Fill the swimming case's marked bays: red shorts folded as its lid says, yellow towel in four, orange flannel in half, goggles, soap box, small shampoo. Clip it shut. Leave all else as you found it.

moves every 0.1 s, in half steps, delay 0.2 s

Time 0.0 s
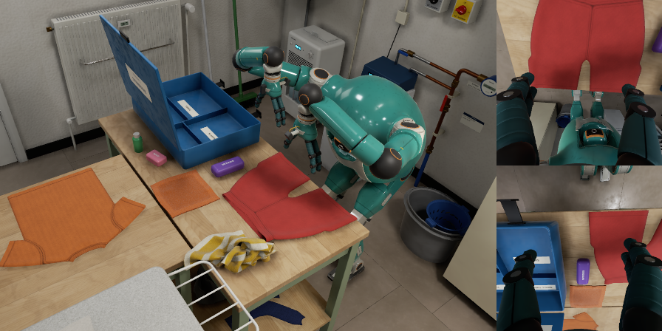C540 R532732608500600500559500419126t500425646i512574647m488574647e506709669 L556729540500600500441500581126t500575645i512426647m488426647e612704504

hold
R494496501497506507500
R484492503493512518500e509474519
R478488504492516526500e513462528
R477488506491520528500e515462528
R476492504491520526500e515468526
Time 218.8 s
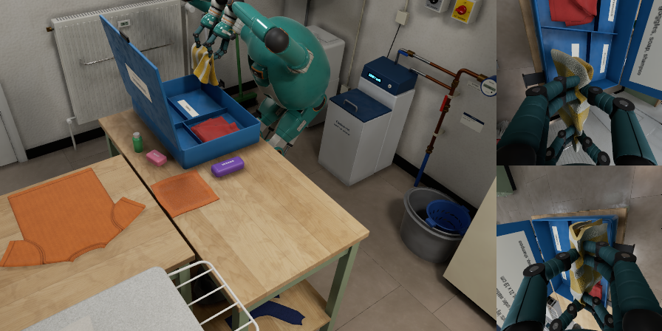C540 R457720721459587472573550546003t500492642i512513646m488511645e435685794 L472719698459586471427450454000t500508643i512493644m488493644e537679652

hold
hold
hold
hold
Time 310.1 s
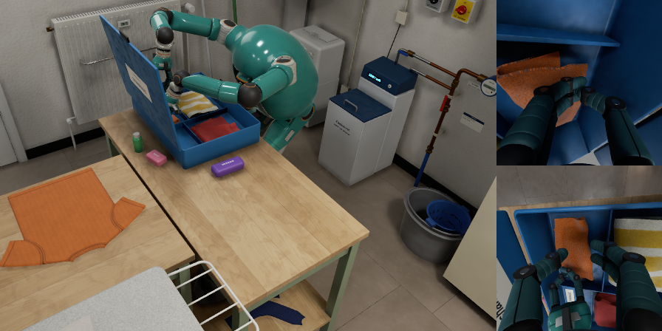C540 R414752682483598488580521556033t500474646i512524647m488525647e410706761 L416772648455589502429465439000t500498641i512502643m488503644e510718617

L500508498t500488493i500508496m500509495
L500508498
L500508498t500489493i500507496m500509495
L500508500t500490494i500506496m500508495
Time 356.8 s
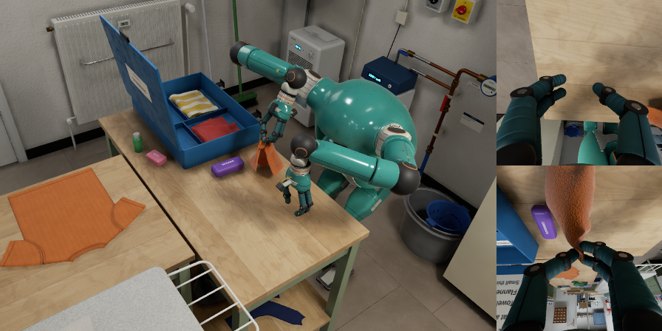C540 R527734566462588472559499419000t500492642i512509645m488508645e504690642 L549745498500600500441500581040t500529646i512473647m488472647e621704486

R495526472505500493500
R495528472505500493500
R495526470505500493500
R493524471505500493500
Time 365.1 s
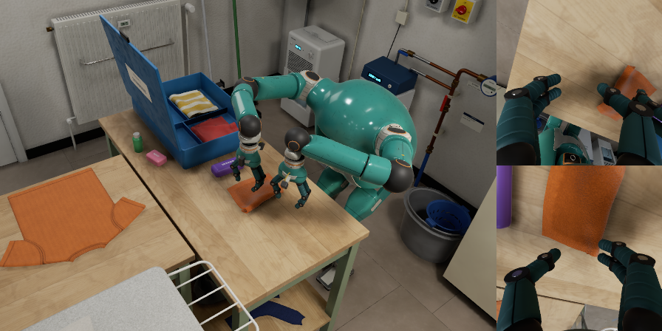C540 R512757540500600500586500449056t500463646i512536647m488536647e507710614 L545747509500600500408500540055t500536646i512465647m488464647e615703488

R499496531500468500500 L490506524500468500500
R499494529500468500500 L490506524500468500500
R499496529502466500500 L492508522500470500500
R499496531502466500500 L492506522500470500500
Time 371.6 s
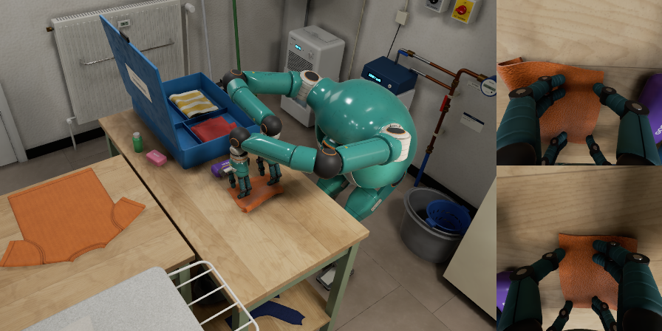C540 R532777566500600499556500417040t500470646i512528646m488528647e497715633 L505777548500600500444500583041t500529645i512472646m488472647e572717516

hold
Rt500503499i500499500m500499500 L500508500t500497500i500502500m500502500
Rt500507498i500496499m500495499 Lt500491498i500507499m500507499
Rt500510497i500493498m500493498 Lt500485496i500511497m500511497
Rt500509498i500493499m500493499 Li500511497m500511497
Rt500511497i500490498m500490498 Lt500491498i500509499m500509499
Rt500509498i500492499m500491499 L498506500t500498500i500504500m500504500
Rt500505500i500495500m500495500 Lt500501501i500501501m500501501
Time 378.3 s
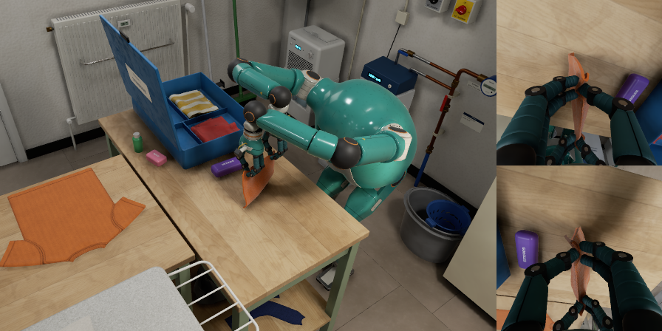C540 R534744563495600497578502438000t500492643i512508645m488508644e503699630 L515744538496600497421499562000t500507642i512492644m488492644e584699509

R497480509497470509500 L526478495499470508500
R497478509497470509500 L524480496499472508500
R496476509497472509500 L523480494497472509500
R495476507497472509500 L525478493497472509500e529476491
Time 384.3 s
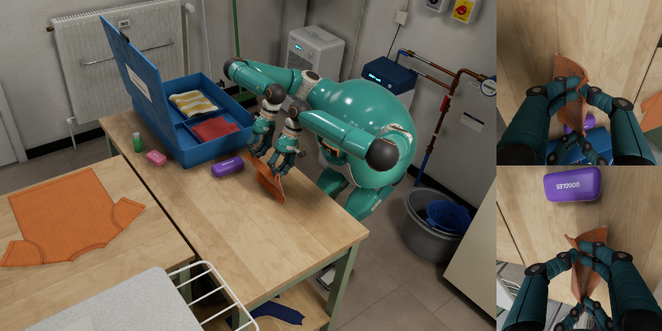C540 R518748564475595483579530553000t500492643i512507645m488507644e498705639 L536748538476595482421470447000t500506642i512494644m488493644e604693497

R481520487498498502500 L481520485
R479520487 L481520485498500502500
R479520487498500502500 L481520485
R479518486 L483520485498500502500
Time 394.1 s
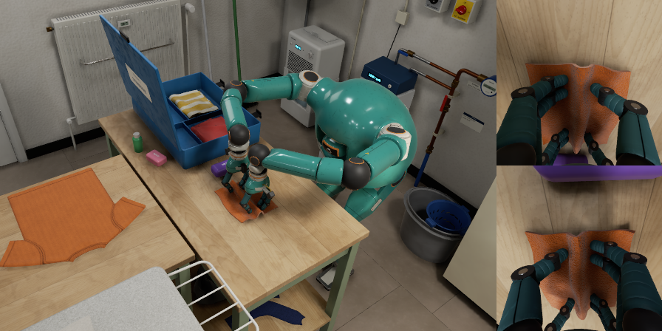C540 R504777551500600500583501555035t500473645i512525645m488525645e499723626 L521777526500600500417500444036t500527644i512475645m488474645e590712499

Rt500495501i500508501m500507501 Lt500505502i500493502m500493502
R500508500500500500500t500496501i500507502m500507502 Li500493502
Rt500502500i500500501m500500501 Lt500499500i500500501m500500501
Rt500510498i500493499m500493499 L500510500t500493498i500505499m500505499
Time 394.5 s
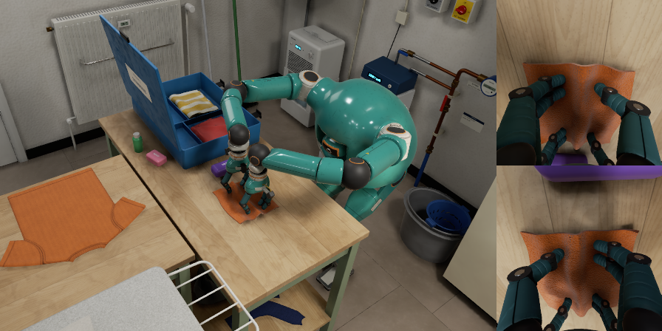C540 R504777551500600499583501555045t500468645i512530646m488530646e499723626 L521777526500600500417500444044t500532646i512471646m488471646e590712499

Rt500518495i500487497m500487497 Lt500489497i500508498m500508498
R498510500t500518495i500485497m500485497 Lt500490497i500508498m500508498
Rt500514496i500488498m500488498 L500508498t500488497i500510498m500510498
Rt500504500i500494500m500494500 Lt500493499i500507499m500507499
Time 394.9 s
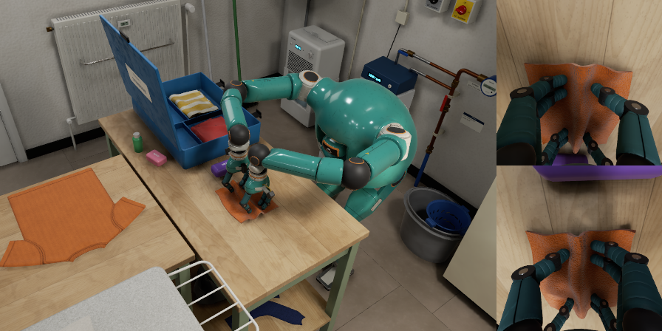C540 R504777551500600500583500555019t500483641i512519644m488519644e499723626 L521777526501600500417501444029t500523643i512477645m488477645e590712499

Rt500499502i500498501m500498501 Lt500498501i500503501m500503501
R498506500t500496503i500500502m500501502 L500508498
R498508500t500496503i500501502 Lt500502502
Rt500496502i500502502m500502502 L500510498t500503501m500499501
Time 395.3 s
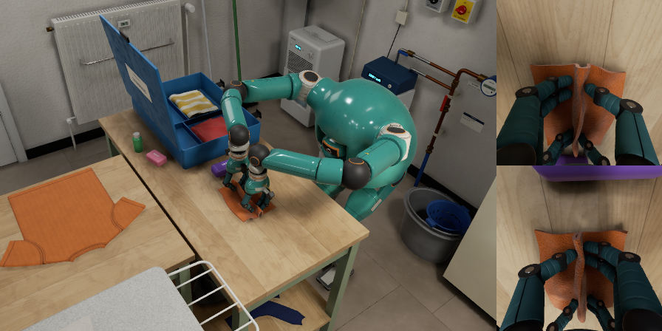C540 R504777552500600500583501555010t500487642i512514644m488514644e499723626 L521777526500600500417501445017t500517643i512483645m488483645e590712499

Rt500496502i500503502m500503502 Lt500503501i500499501
Rt500494502i500506502m500506502 Lt500505502i500496502m500496502
R498510498t500491502i500509502m500509502 Lt500507502i500494502m500494502
Rt500490502i500510502m500510502 Lt500507502i500493502m500493502
R500510500t500491502i500511502m500511502 L500510498t500507502i500492502m500493502
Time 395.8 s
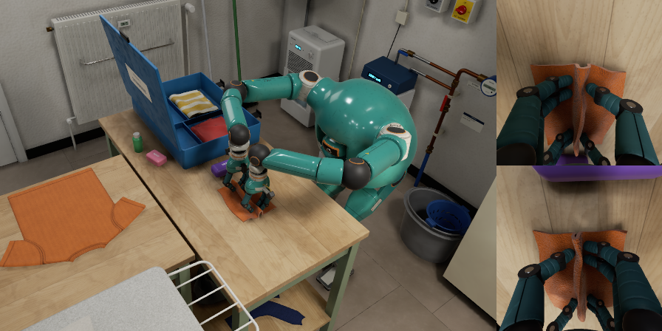C540 R504777551499600499583501555016t500482644i512515645m488515645e499723626 L521777526500600500417500444021t500520644i512482645m488482645e590712499

R500508500t500492502i500510502m500510502 Lt500506502i500492502m500492502
Rt500493502i500510502m500509502 L500510500t500506502i500492502m500492502
Rt500494501m500508502
Rt500502500i500500501m500500501 Lt500499500i500500501m500500501
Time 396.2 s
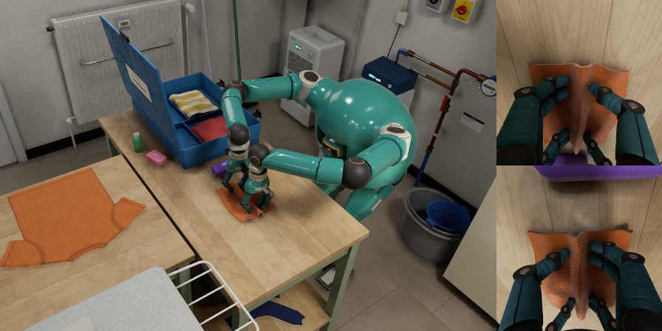C540 R504777551499600499583501555031t500475645i512523646m488523646e499723626 L521777526500600500417500444030t500524645i512478646m488477646e590712499

Rt500511497i500493499m500493499 L502510500t500494498i500504499m500505499
Rt500519494i500486497m500487497 Lt500489497i500508498m500508498
R498508500t500520492i500484495m500484495 L500510498t500489497i500508498m500508498
Rt500515494i500487496m500487496 Lt500487495i500511497m500510497
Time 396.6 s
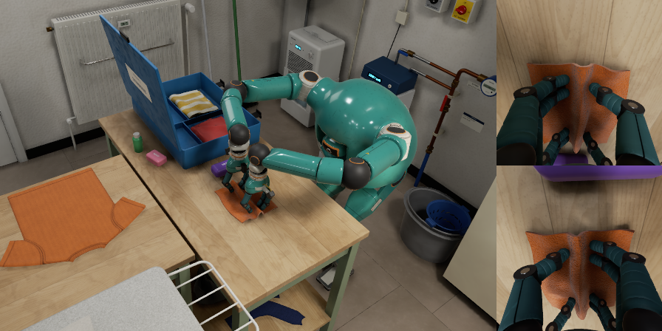C540 R504777551500600499583501555017t500484643i512518645m488518645e499723626 L521777526500600500417501445023t500519644i512480645m488480645e590712499

R498506500t500505499i500494499m500494499 Lt500491497i500508498m500508498
Rt500499502i500498501m500499501 Lt500497500i500504500m500504500
R498506500t500497503i500500502m500501502 L500506500t500502503i500500502m500500502
Rt500496503i500502502m500502502 L500508498t500504503i500498502m500499502
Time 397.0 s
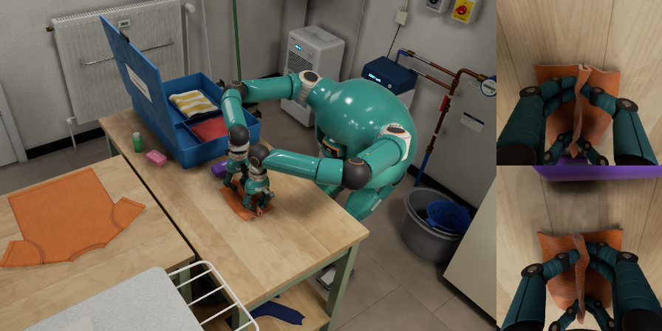C540 R504777552500600499583501555002t500492641i512511643m488510643e499723626 L521777526501600500417501444004t500509641i512489643m488488643e590712499

R498508500
Rt500497502m500503502 L500510498
Rt500497502i500503502 Lt500503502i500498502m500498502
Rt500496502 Lt500504502i500497502
Rt500495502i500505502m500505502 Lt500505502i500496502m500496502
Rt500493502i500507502m500507502 Lt500507502i500494502m500494502
Rt500492502 Lt500507502i500493502m500493502
Rt500492502i500508502m500508502 L500510498t500507502i500493502m500492502
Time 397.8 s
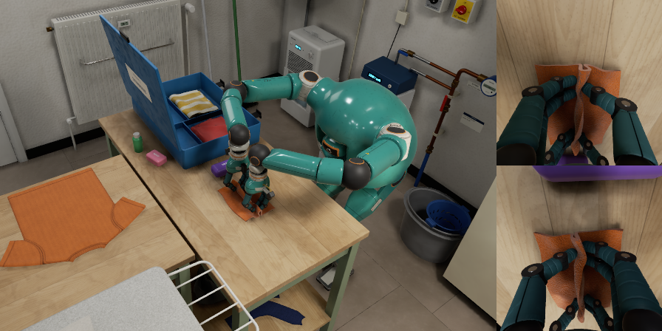C540 R504777551499600499583501555007t500487644i512512645m488512645e499723626 L521777526500600500417500445008t500513644i512488645m488488645e590712499

R500508500t500493502i500508502m500508502 Lt500507502i500492502m500492502
Rt500500501i500502501m500502501 L500510500t500504502i500495502m500495502
Rt500506499i500497500m500497500 Lt500503501m500497501
Rt500512496i500492498m500492498 Lt500497499i500502500m500502500
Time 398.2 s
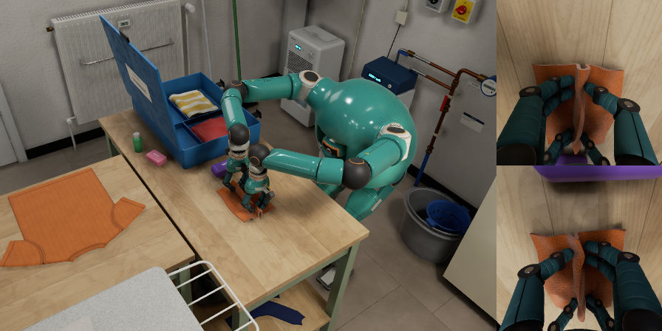C540 R504777551499600499583501555016t500483645i512516645m488516645e499723626 L521777526500600500417500444016t500517645i512484646m488484646e590712499

Rt500514494i500490497m500490497 L500510500t500492497i500505498m500506498
Rt500513494i500489496m500489496 Lt500486494i500510496m500511496
Rt500508497i500492498m500493498 Lt500481491i500515494m500515494
Rt500513494i500489496m500489496 Lt500479489i500517493m500517493
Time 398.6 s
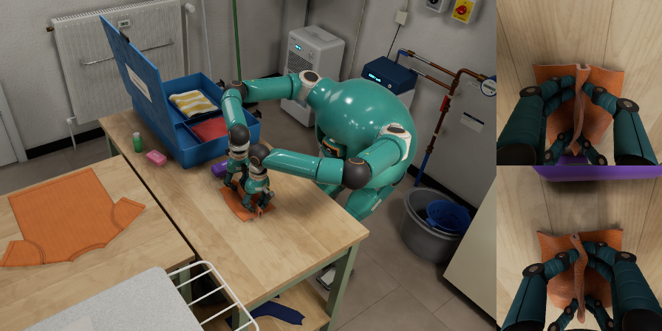C540 R504777552500600499583501555001t500492642i512510644m488509644e499723626 L521777526500600500417501444004t500510642i512489644m488489644e590712499

R498508498 L500506498
Ri500489496 L500508498t500482490
Rt500512495i500490497m500490497 Lt500484492i500513495m500514495
Rt500511495m500491497 L500510498t500485492i500512495m500512495
Rt500510495i500491497 Lt500486493i500511496
Rt500516491i500486494m500486494 Lt500481489i500515493m500516493
Rt500517491i500485494 Lt500480489i500516493
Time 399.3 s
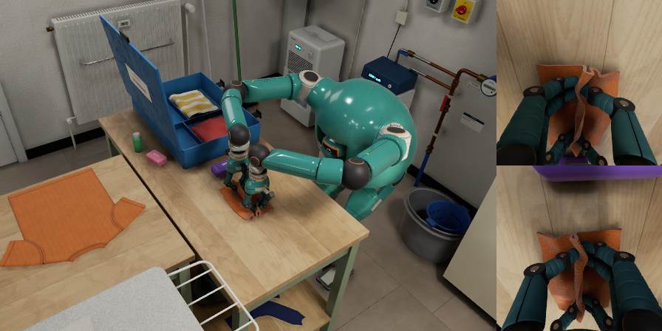C540 R504777551500600499583501555000t500493642i512508644m488508644e499723626 L521777526500600500417500445000t500507642i512492644m488492644e590712499

Rt500522486i500481491m500482491 Lt500478487i500518492m500519492
Rt500524485i500480490m500481490 Lt500477486i500519491m500519491
Rm500480490
L500508498
hold
L500510498
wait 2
R498498498 L500498498
R498486498 L500488498
R500476498 L498478498
R500472500 L500472500
R500472500 L500472502
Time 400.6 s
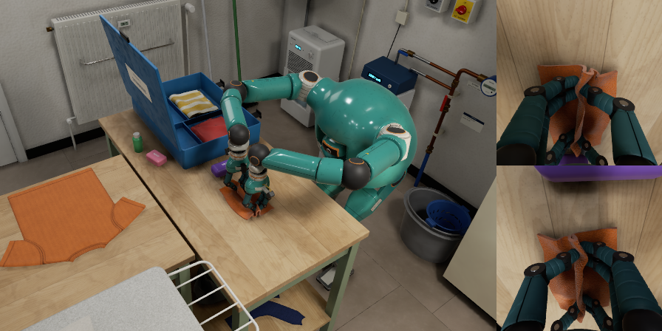C540 R504775551500600500583500555000t500493642i512508644m488508644e499722626 L520775526501600500417501444000t500507642i512492644m488492644e590711499

R500474498 L498474502
R500474498 L498474500
R500474498 L500474500
R498474500 L502474500
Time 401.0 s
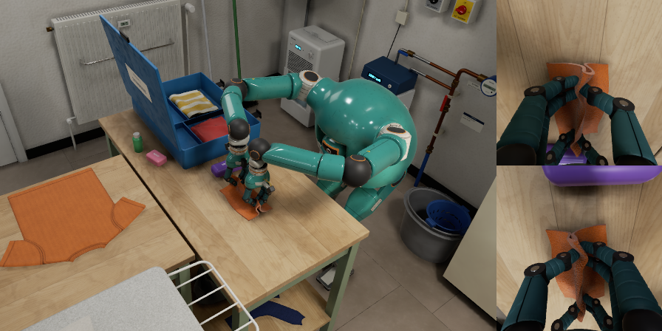C540 R504770551500600500583501555000t500493642i512508644m488508644e499719626 L520770526501600500417501444000t500507642i512492644m488492644e590708500

R500474502 L502474500498500502500
R502468502497500505500 L502470502497500505500
R504462499494500509500 L503464504494500509500
R504458501494500511500 L503460506492500512500
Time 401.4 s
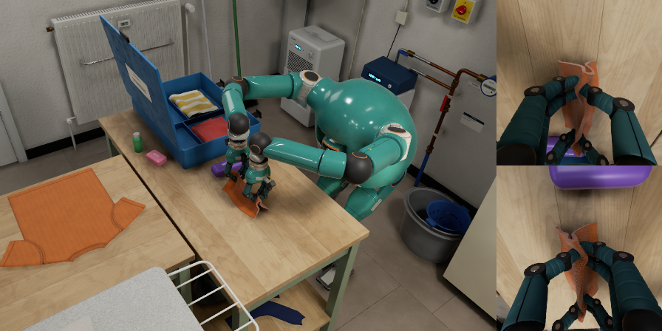C540 R504764551499600499583501555000t500493642i512508644m488508644e500716626 L521764526499600499417499444000t500507642i512492644m488492644e591705500

R505458503494500511500 L503460506492500512500
R506460501492500512500 L503460506492500512500
R508460501492500512500e504470509 L503458508492500512500
R506460501492500512500 L503456506492500512500
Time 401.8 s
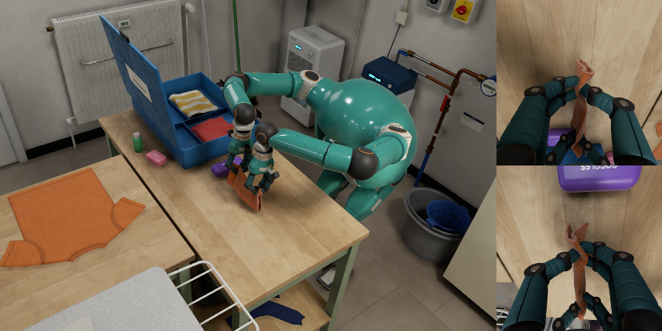C540 R504755551491599494583511555000t500493642i512508644m488508644e500711628 L521756527491599494417489445000t500507642i512492644m488492644e594701499

R505460503492500512500 L505458503492500512500m500519491
R503458506490498514500 L507456503490500514500
R505456507487500519500 L509456503487500519500e526470499
R507456507486500521500 L509454504487498521500m500519490e528470499
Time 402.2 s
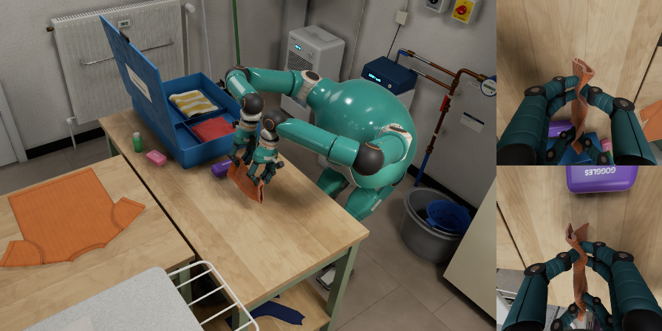C540 R505746552482598488581522554000t500493642i512508644m488508644e501706630 L522746528482598488419478446000t500507642i512492644m488493644e598696499

R509454506486500521500 L509454504486498521500e524474500
R507454505487500521500 L507454505486500521500e524476500
R505458503487500519500 L507458507487500519500t500476485
R502474502492500512500 L505474505492500512500
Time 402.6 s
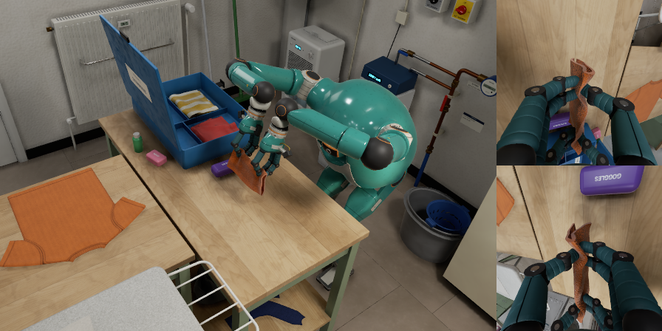C540 R507735553466591477576541551000t500493642i512507644m488507644e501700634 L523735529466591477425459449000t500508642i512493643m488493644e604690499

Ri500481491
hold
R500502500
Rt500524485 L500500500
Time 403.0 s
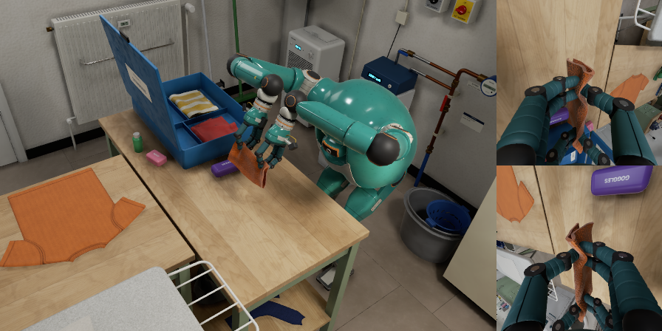C540 R507731553461588473573547549000t500493642i512507644m488507644e502698635 L524732529461588473427453450000t500507642i512493643m488493644e605688499

hold
hold
L500500500
hold
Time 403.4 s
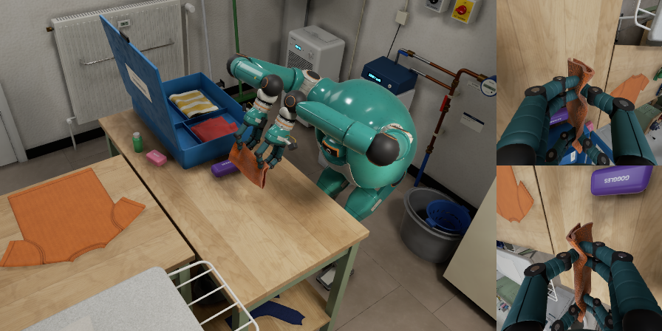C540 R507732553461588474573547549000t500492642i512507644m488507644e502698635 L524732529462588473427453450000t500507642i512493643m488493644e605688499

hold
hold
hold
hold
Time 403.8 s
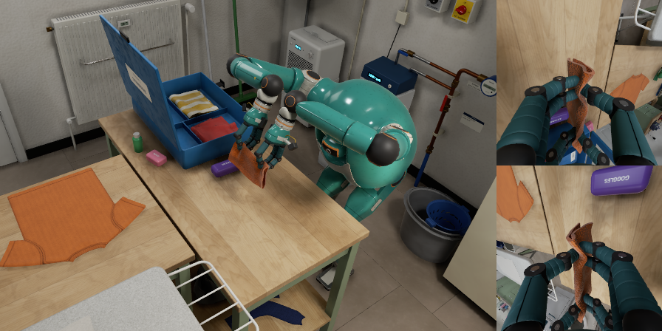C540 R507732553461588474573547549000t500492642i512507644m488507644e501698635 L524732529462588473427453450000t500507642i512493643m488493644e605688499

hold
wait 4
B500499500
B500496500
B500494500
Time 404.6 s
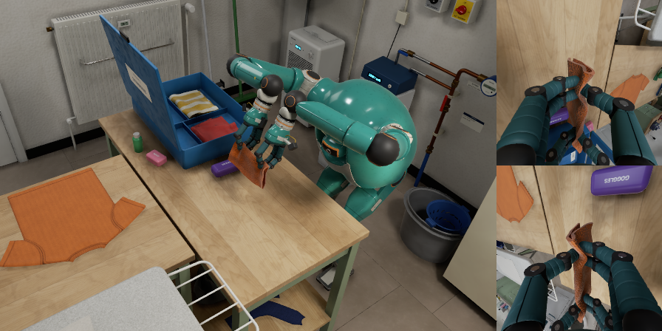C540 R507732553461588474573547549000t500492642i512507644m488507644e501698635 L524732529462588473427453450000t500507642i512493643m488493644e605688500

B500491500
B500489500
B501487500
B501485500
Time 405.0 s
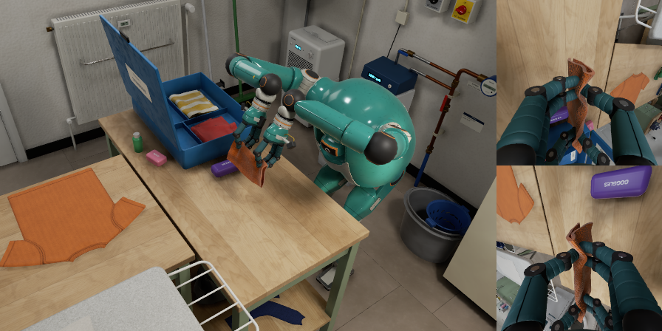C540 R505732555461588474573547549000t500492642i512507644m488507644e499698638 L522732532461588473427453450000t500507642i512493643m488493644e603688502

B501483500
B500481500
B500479500
B501477501
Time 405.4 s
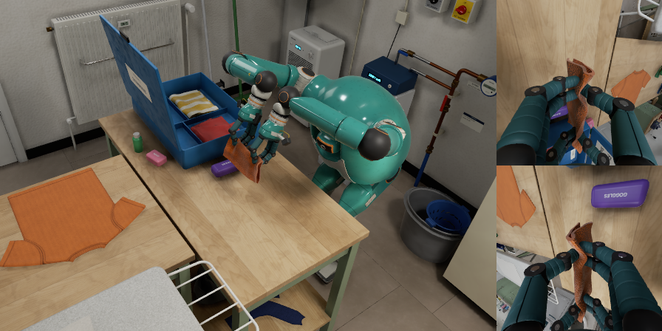C540 R501732561461588474573547549000t500493642i512507644m488507644e495698644 L518732537462588473427453450000t500507642i512493643m488493644e599688508

B501475501
B501474500
B501472500
B501470500
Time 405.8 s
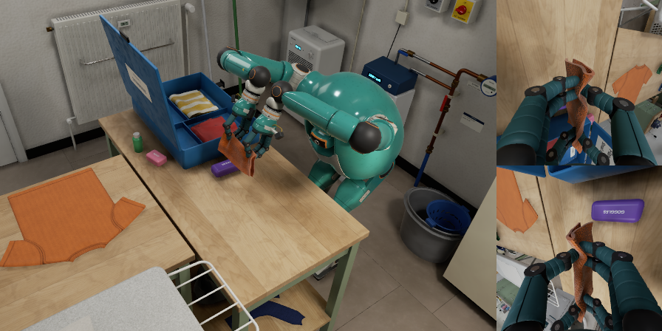C540 R495732569461588474573547549000t500493642i512507644m488507644e489698652 L512732545462588473427453450000t500507642i512493643m488493644e593688517

B500468500
B500467500
B501466501
B501465501
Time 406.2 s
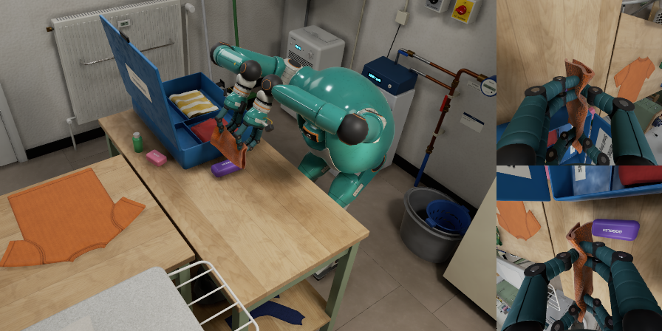C540 R488732580461588474573547549000t500493642i512507644m488507644e481698663 L505732556462588473427453450000t500507642i512493643m488493644e585688528

B501464500
B501463500
B501461500
B501461501
